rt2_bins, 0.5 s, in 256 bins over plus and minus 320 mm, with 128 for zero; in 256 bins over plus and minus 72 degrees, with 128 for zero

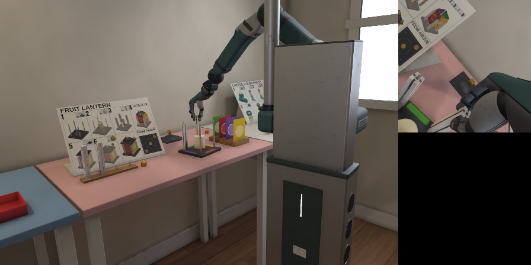R 25 630 154, 1 1 -100, -5 100 1, 14, tips 16 31 125, 21 60 126, 4 60 126. Base. Camera -1032 -374 437, 71 67 -24, 68 -74 -4

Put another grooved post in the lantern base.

0 128 128 120 128 128 128 253 128 128 128 128 128 128 128 128 128 128 128 128
